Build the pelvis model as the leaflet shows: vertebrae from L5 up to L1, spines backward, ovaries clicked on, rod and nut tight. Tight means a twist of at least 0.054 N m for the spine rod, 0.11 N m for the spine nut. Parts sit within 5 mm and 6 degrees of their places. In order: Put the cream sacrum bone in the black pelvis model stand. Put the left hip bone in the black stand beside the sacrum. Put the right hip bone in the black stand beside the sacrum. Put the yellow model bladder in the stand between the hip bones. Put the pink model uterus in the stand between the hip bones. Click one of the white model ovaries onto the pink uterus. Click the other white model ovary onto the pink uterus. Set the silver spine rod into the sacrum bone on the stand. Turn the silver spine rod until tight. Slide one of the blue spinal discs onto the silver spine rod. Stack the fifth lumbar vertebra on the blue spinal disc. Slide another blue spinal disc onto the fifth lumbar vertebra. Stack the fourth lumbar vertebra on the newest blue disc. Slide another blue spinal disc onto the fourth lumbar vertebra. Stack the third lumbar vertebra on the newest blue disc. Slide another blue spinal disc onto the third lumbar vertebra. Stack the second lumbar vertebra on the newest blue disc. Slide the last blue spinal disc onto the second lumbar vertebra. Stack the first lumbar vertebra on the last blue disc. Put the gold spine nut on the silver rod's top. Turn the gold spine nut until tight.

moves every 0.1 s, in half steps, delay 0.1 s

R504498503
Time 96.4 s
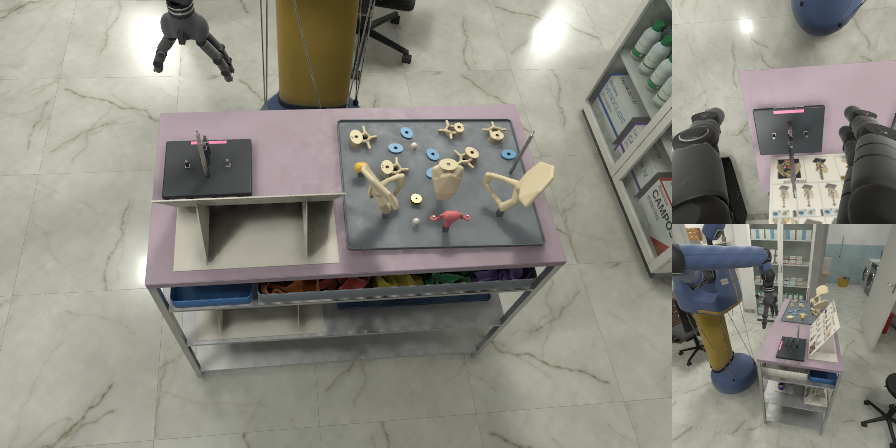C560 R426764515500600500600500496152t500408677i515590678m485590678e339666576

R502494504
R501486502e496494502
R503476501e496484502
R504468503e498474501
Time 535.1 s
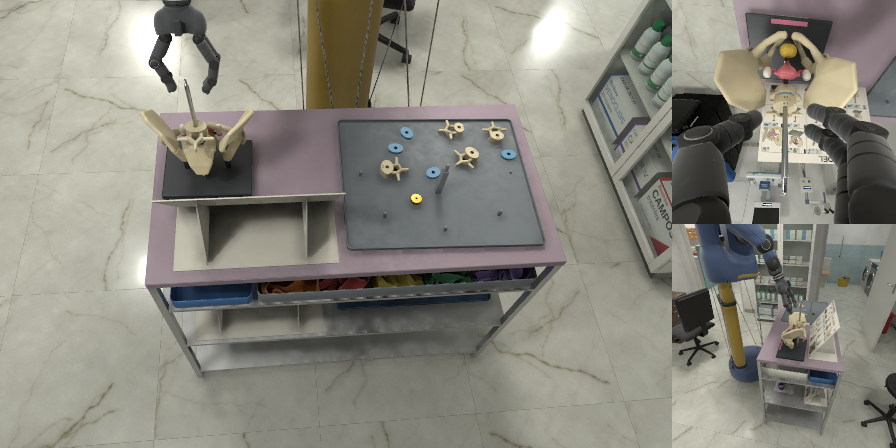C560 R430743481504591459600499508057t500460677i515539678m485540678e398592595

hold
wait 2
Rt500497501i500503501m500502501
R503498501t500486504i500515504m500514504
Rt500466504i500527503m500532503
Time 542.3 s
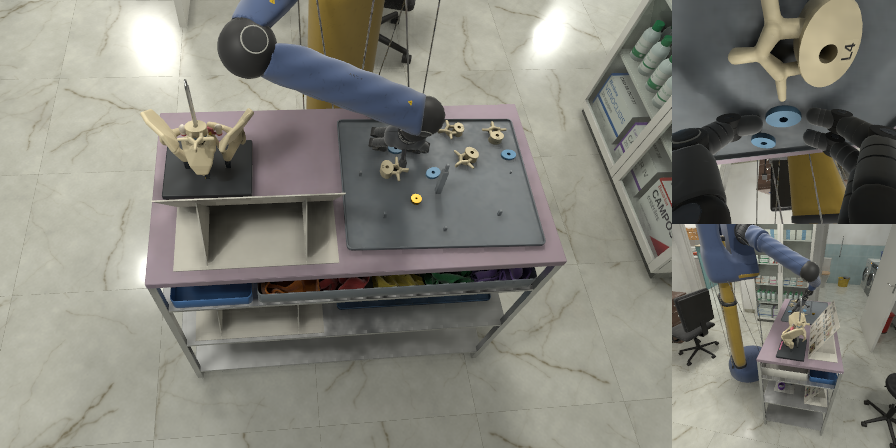C560 R565819501497589546401491512050t500463661i515535661m485536662e470697466

Rt500509498i500491499m500491498
Rt500502499i500499500m500499500
Rt500503498i500498499m500498499
Rt500507497i500493498m500494498
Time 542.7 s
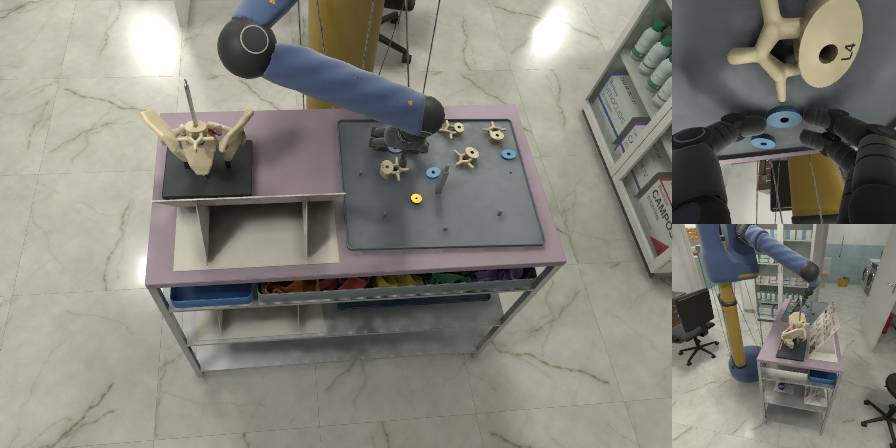C560 R565819501497589546401491512042t500467660i515532660m485532661e470697466

hold
hold
Ri500495499m500498499
Rt500502499i500496499m500501500
Rt500501499i500497499m500502500
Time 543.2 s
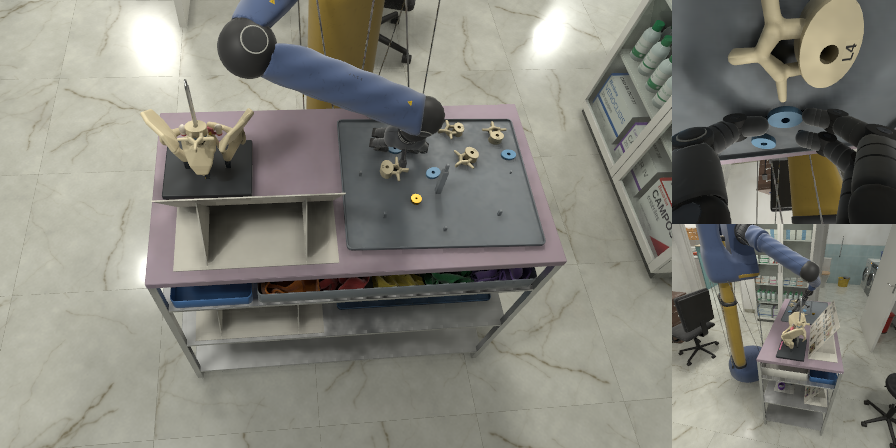C560 R565819501498589546401491512035t500470658i515530660m485526659e470697466

Rm500502501
Rt500502500i500496500m500501501
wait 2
R500494504t500503499i500496499m500499500
R500486504t500504498
R502474504t500503499
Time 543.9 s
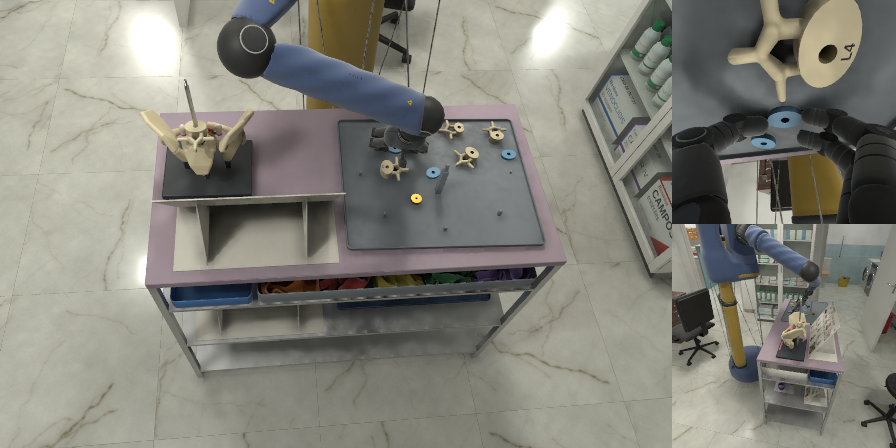C560 R565819501498589546401491512036t500470659i515530660m485527660e469697466

R502462504
R502462504t500502499
R500470504
R499480503
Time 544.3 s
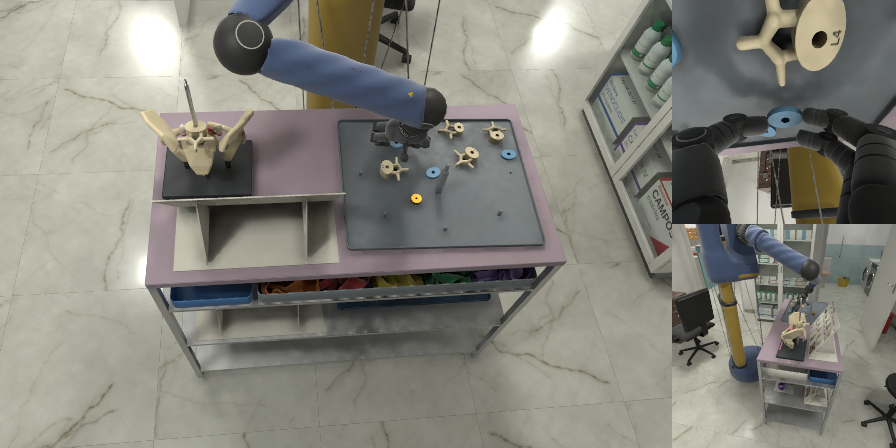C560 R565812501498589546401491512036t500470659i515530660m485526660e468694465

R499490503500500500500
hold
hold
R499496503
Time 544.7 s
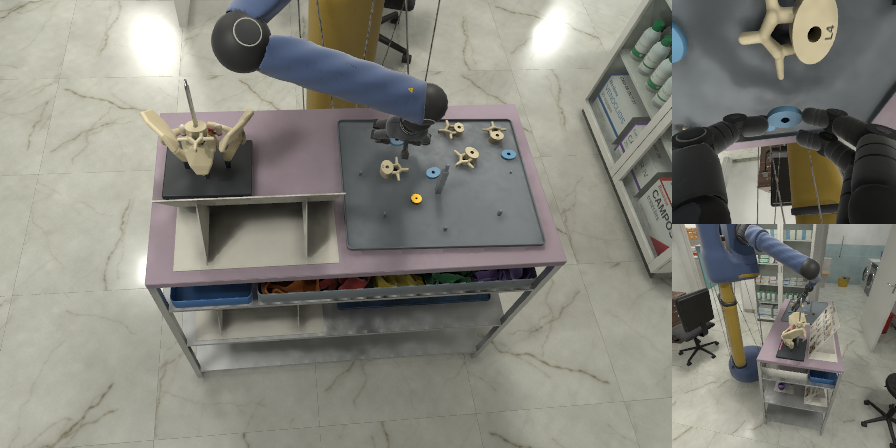C560 R565811501498589546401491512036t500470659i515530660m485526660e467693465

R490488503
R479478502
R457462505499498498500
R436448507
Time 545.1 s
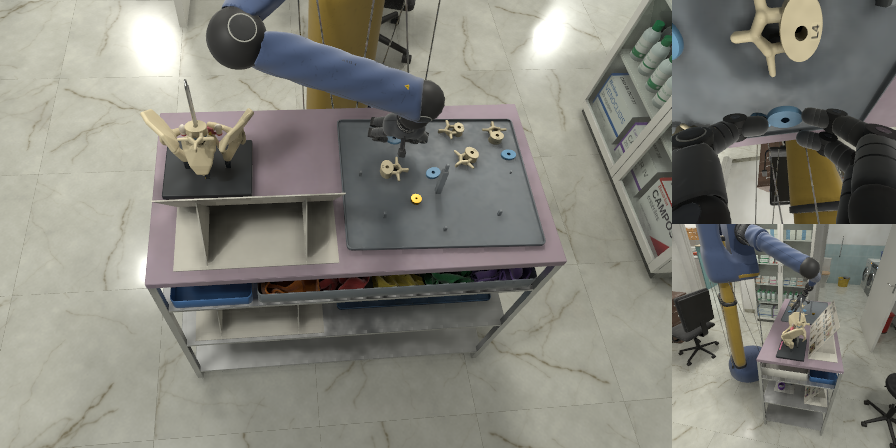C560 R560806501498589546401492512036t500470659i515530660m485526660e462689467

R419440509499498498500
R410440509499498498500t500503499
R408440506i500495498
R412440501t500504498m500499499
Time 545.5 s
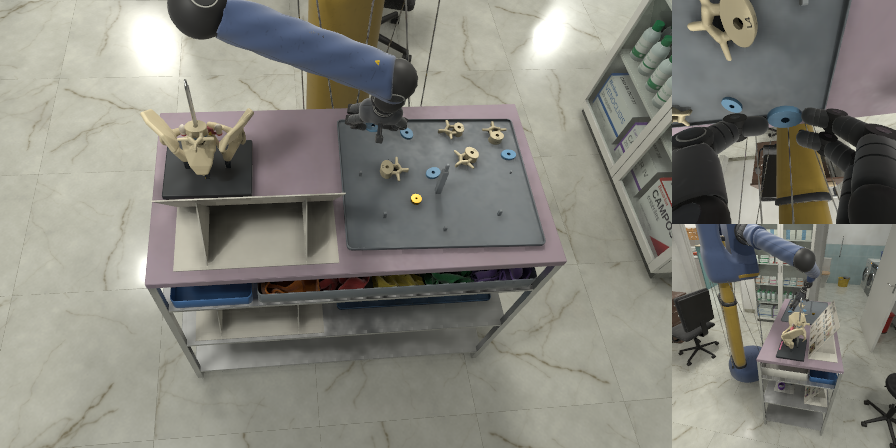C560 R541794502499590544401494511036t500470659i515530660m485526660e444675474

R415436498499498498500i500494498
R416434499t500505498m500498499
R411434499502498499500
R411434502502498499500t500506498i500493497m500498500
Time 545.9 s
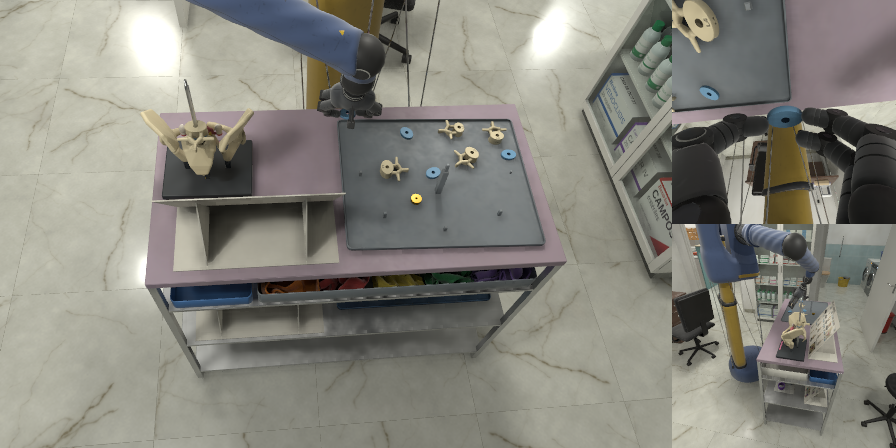C560 R523780501500590544401495510035t500470659i515530661m485525659e427658486

R411432502
R413432503500498500500i500492497e439432573
R415436498
R414438491501498502500
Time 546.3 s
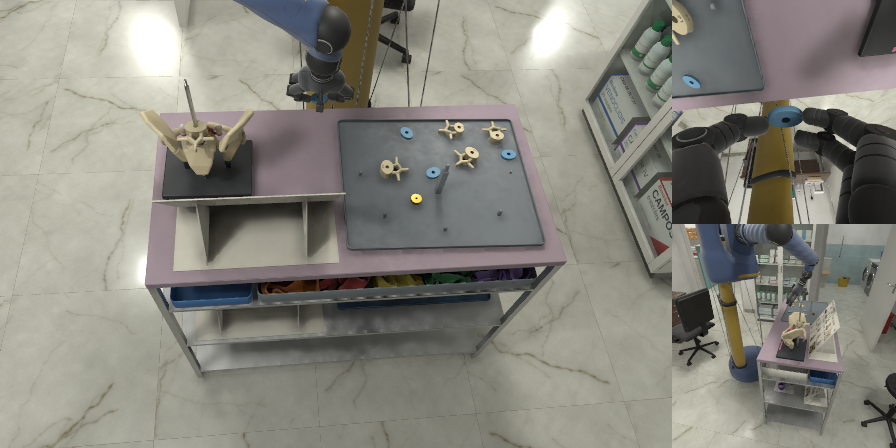C560 R506768500500590543400496509034t500471659i515530661m485524659e417645498

R411434486501496502500
R412430483
R409428482501498502500e467450570
R407430483501498502500e476450562
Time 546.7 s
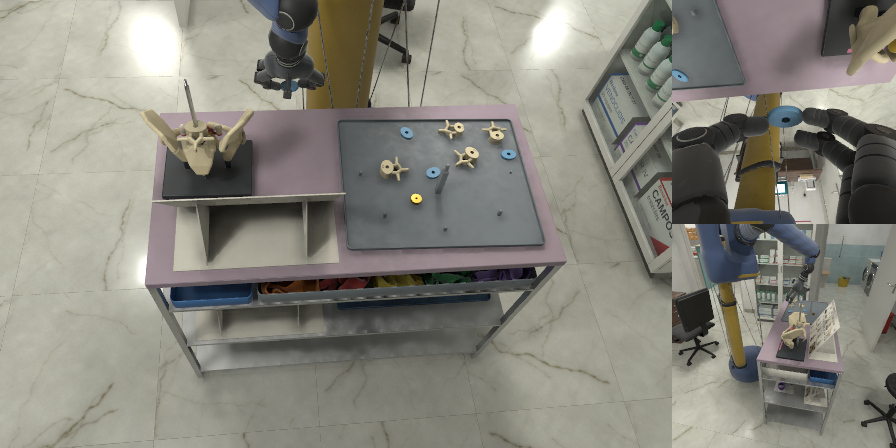C560 R484752496499590543400496507034t500471659i515530661m485524659e405629518

R413434481501496502500e488436549
R416434479502496504500e501422536
R419436475e511416528
R418434469502498504500e517414523
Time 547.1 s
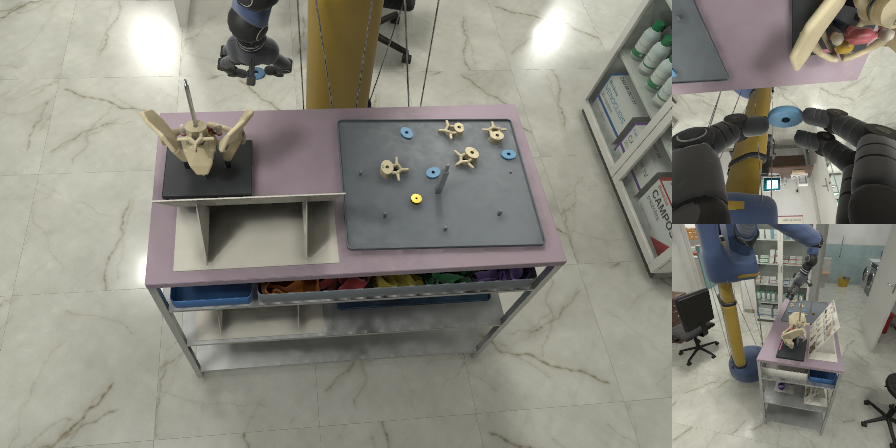C560 R467740491498590544400495505034t500471659i515530661m485524659e403618526

R420440463502496504500e524422510
R418446457t500505498e529432498
R422452451500496504500e534438487
R425454449500496504500e537446476
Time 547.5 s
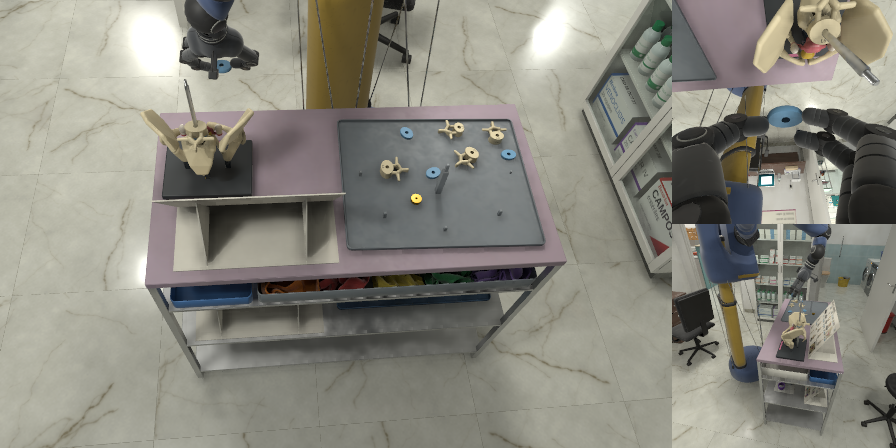C560 R447726480495590544400494503034t500471659i515530661m485524659e409597530

R430464449500496504500t500506498i500491497m500499500e537460467
R437474450500496504500e535472463
R460492467e528486463
R480506483e520494469
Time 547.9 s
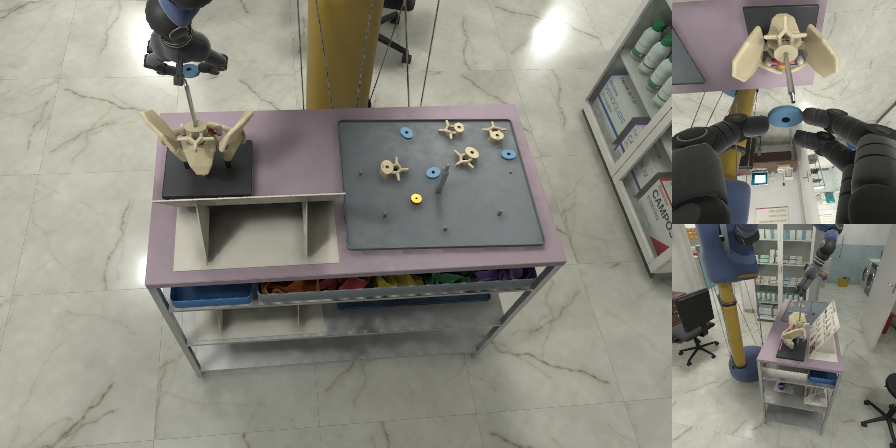C560 R435721470493589545400492501033t500471659i515530661m485523659e415590526

R494508497t500505498m500501500e511502478
Rt500503499i500493498m500502501
Rt500502499
hold
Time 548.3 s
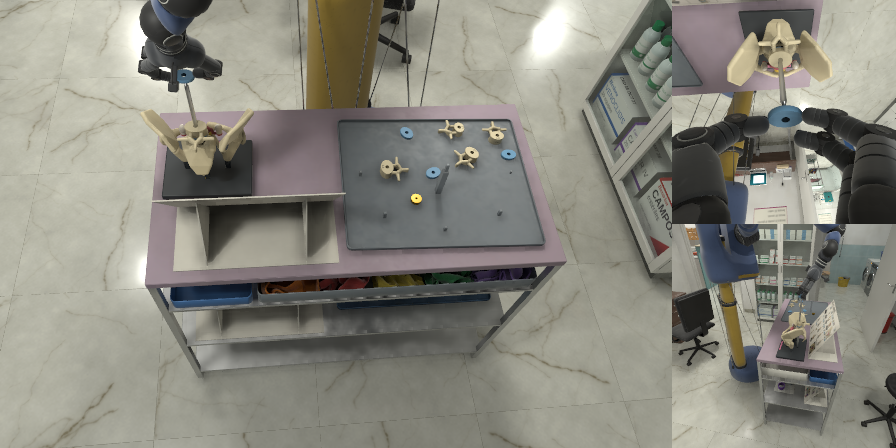C560 R433722469492589545400491500034t500471659i515530661m485524659e418588523

Rm500501500
R502502504e507502487
R502508504e511498483
R504510503e513496482
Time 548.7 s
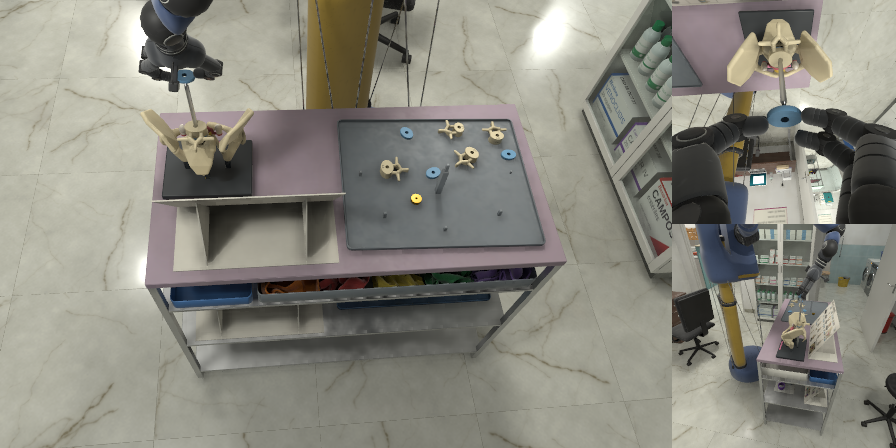C560 R433723469492589545400491500035t500470660i515529661m485525659e418588523

R504512503e513496482
R503514501497500499500e513496482
R499514503e513496482
R499512503e513498482
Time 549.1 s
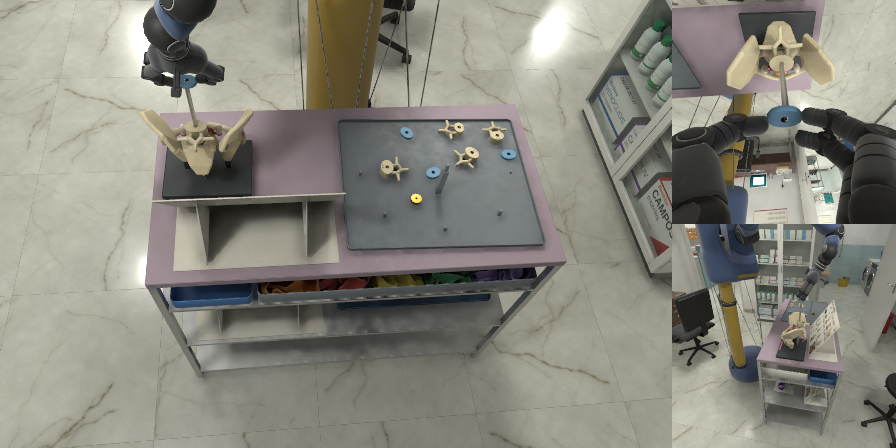C560 R434727468492589544400491500035t500470660i515529661m485525659e422585520

R500510504i500495498e513500482
R502504504t500504499e509502486
R502500504
Rt500503499
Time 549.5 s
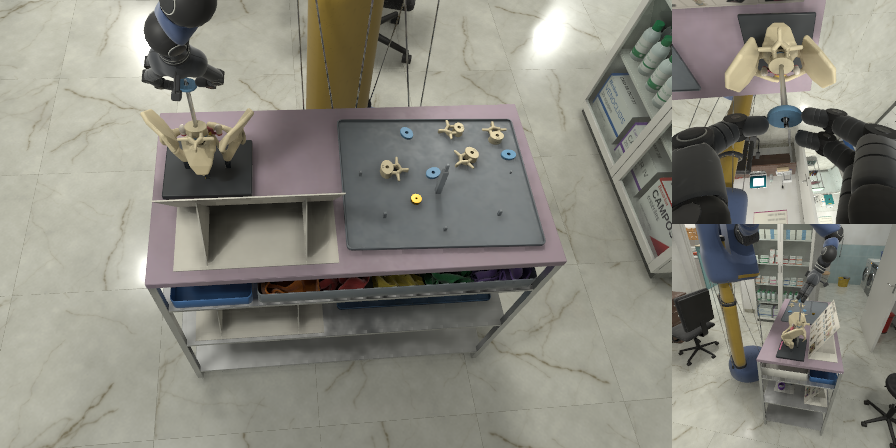C560 R434729468492589544400491500035t500470659i515530661m485525659e423584518

hold
R502498504
R502508504e505508484
R502524504499498498500e510508476
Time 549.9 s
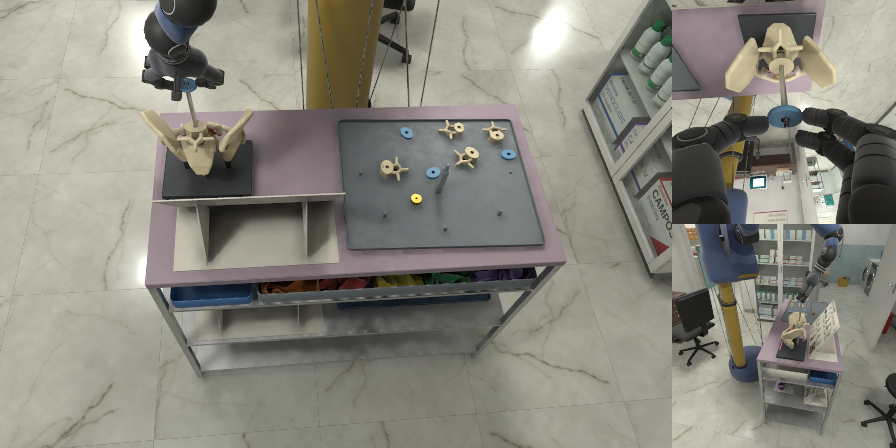C560 R434730468492590544400491500035t500470660i515530661m485525659e424583518

R502546504497498499500e509516470
R503564505495500498500i500494497e498532471
R503576505t500504498i500493497e489546474
R501578506495500498500i500492497m500499500e484554474
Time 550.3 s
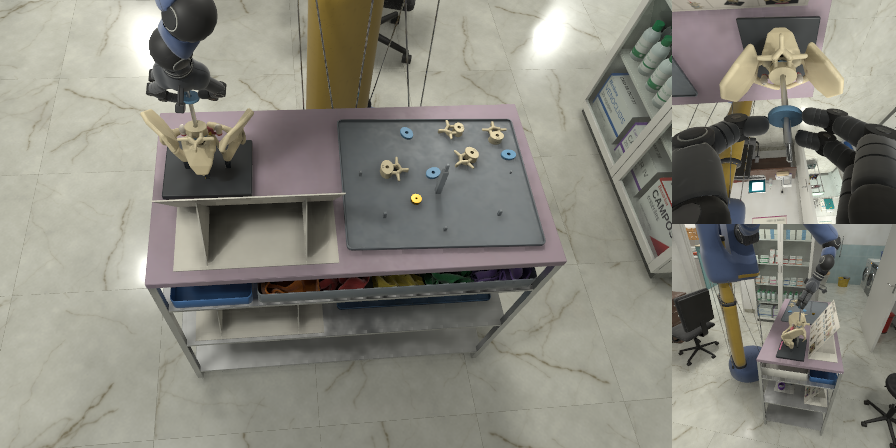C560 R434743469493590542400492500034t500471659i515530661m485525659e424588513

R500574504t500504498e483554477
R500566504495500498500t500505498i500491497m500498499
R500552504
R500536504496498500500
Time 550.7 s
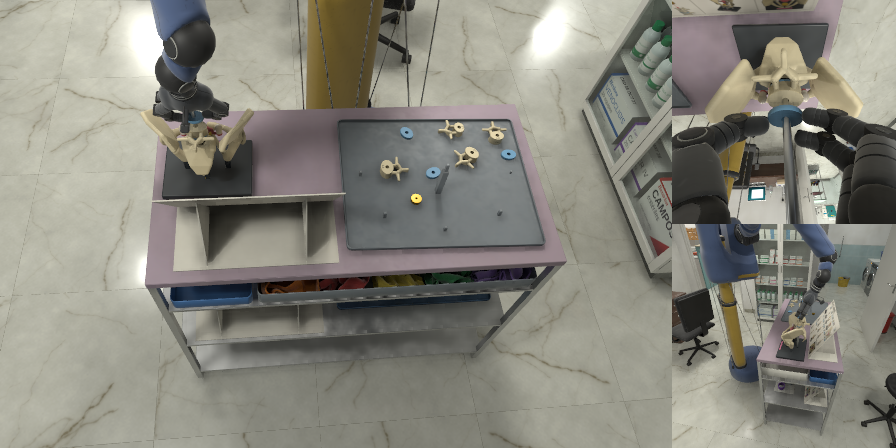C560 R434758469494591540400494500034t500471659i515530661m485524659e421597510

R500524504
R500516504t500504498i500492497m500501500
Rt500502499i500494498m500502501
Ri500495498
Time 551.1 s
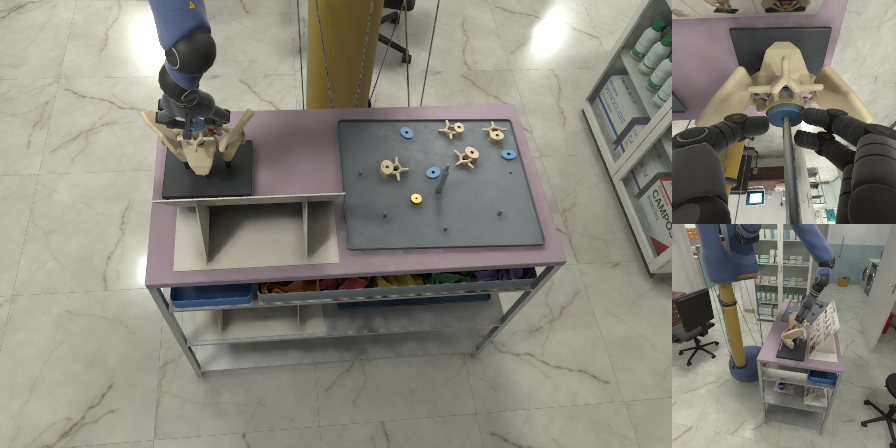C560 R434762469494592539400493499034t500471659i515530661m485524659e421599508

Rt500501500i500498500m500499500
Rt500499500i500501500m500499499
Rt500498500i500503500m500501499
Rt500496500i500504500m500504500
Rt500495500i500505501m500505500
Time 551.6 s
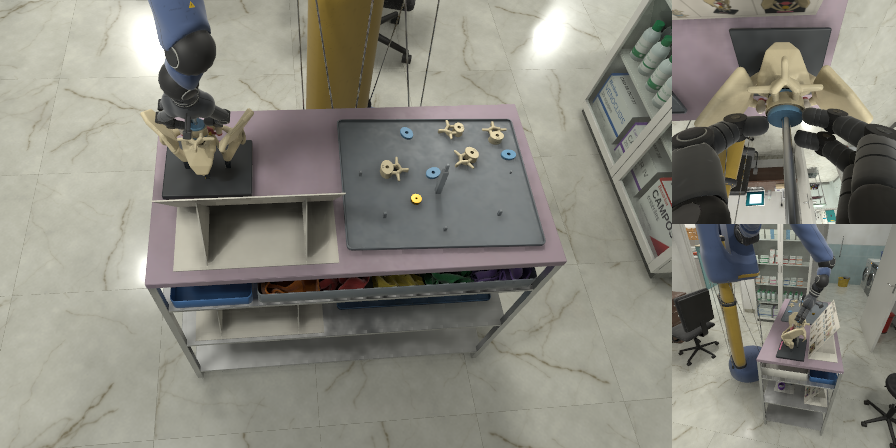C560 R434762469494592539400493499036t500469659i515532661m485525658e421599508

Rt500494501m500508502
Rt500496500i500502500m500507502
Rt500498500m500506502
hold
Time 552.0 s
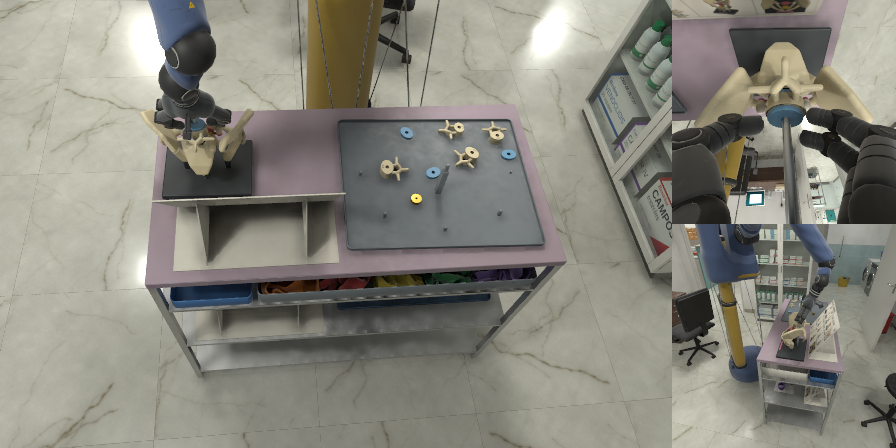C560 R434762469494592539400493499048t500464659i515535661m485533660e421599508

hold
R502486499
R502472492i500499500
R505448479
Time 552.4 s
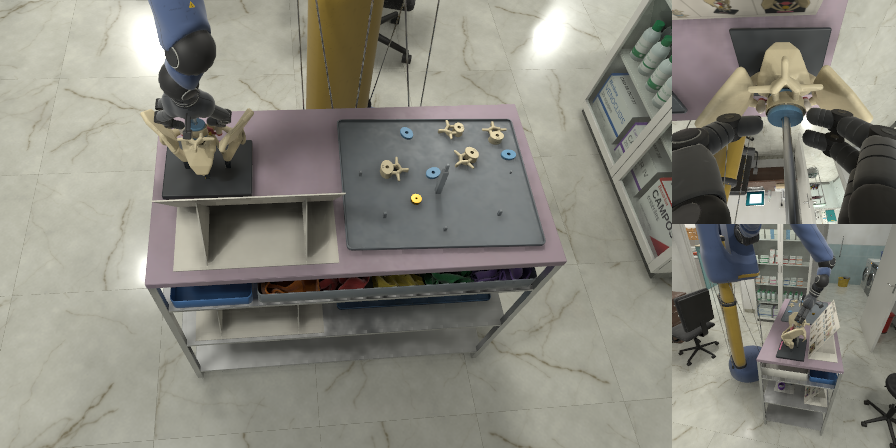C560 R434760468494592539400493499049t500463659i515536661m485535661e421598509

R507432467
R509426461
R509430461e511494492
R506450472
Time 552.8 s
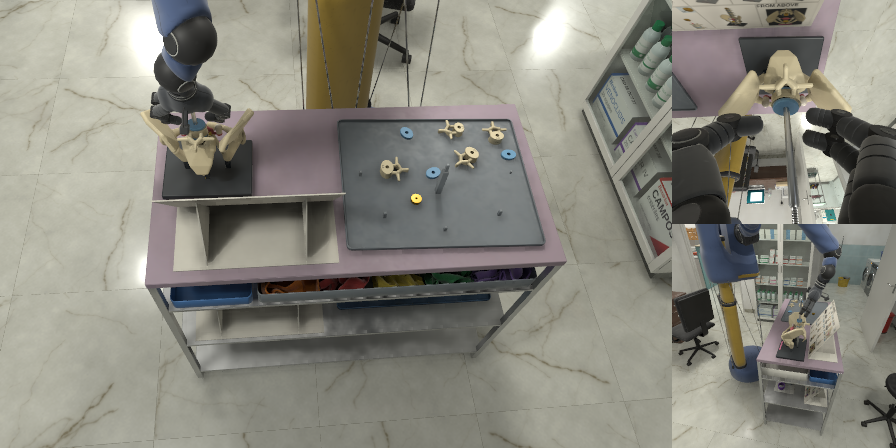C560 R435747460494592539400493499049t500464659i515535661m485535661e424592510

R502468483
R500484496
hold
hold
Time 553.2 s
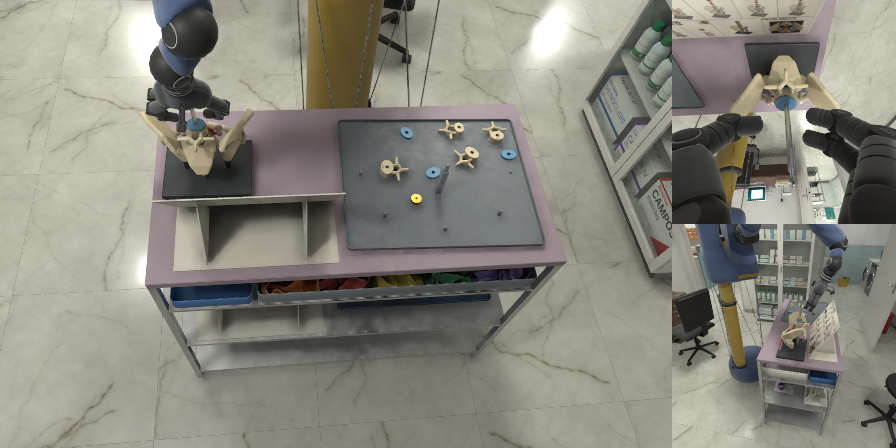C560 R436741457494592539400493499049t500463659i515535661m485535661e425591510

Ri500501500
Rt500494506i500507506m500507506
Rt500478516i500524516m500524516
Rt500457518i500543517m500543517
Rt500459512i500546510m500546510
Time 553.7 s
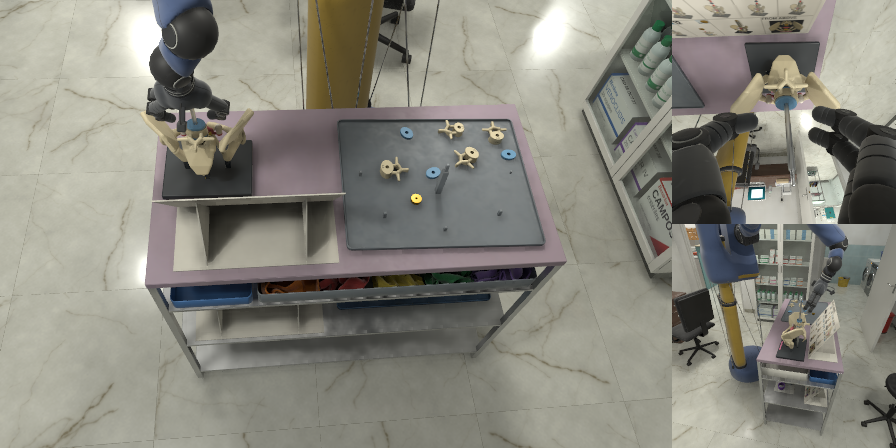C560 R436741457494592539400493499079t500449671i515551673m485551673e425592510

Rt500468502i500530502
Rt500484498i500514499
Rm500504499
Rm500501500
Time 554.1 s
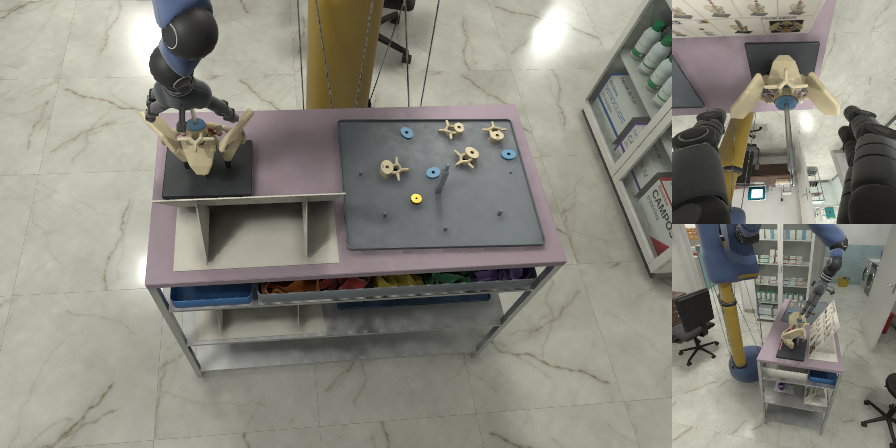C560 R436741457494592539400493499152t500409677i515591678m485590678e425592510

R501496502500502500500t500503500i500496500m500496500
R502494499498504501500t500512500i500488500m500488500
R508492494496508502500
R522492482495516503500t500509499i500490499m500490499
